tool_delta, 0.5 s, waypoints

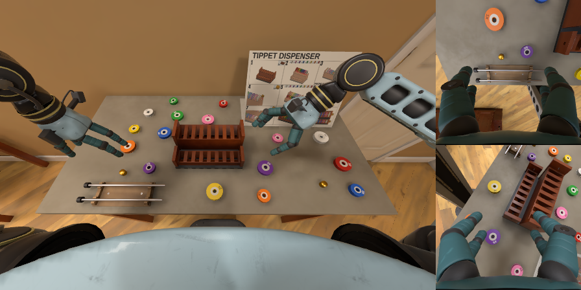R 147 349 246, -59 79 -14, -42 -15 90, 82, tips 19 -50 131, 19 48 132, -19 48 132, -19 -48 132. L -340 352 209, 0 100 0, 100 0 0, 112, tips 19 66 131, 19 -66 131, -19 -66 131, -19 66 131. Base. Head 0 58. Camera 543, 0 85 53, 100 0 0

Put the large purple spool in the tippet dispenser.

R426454546483518538492t500505500i500494500m500494500r500506500 L500500500500500500500 B500500500
